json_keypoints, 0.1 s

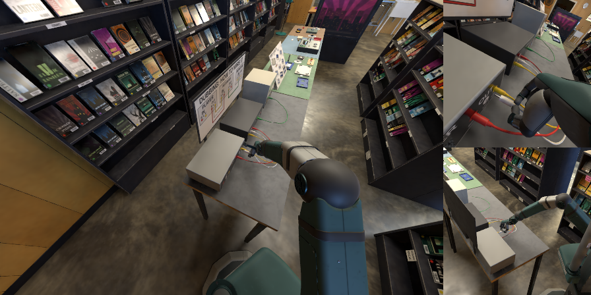R 397 574 51, -25 23 -94, 86 50 -11, 0, tips 18 36 106, 19 51 108, 6 45 63. Base. Head 57 51. Camera -19 237 750, 34 52 -78, 84 -54 0
{"arm": {"points": [427.2, 546.7, 163.8, 388.0, 569.5, 52.3, 405.3, 579.4, 50.0], "thumb": [17.6, 35.6, 106.1], "index": [19.2, 51.3, 107.5], "middle": [6.1, 44.5, 62.8]}, "base": [0.0, 0.0, 0.000], "head": [0.998, 0.899]}

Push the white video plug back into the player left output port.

{"arm": {"points": [421.0, 544.9, 155.0, 380.9, 567.2, 43.6, 398.2, 577.2, 41.2], "thumb": [18.3, 39.5, 104.2], "index": [19.8, 47.4, 105.3], "middle": [6.0, 44.8, 63.6]}, "base": [0.1, 0.0, 0.000]}
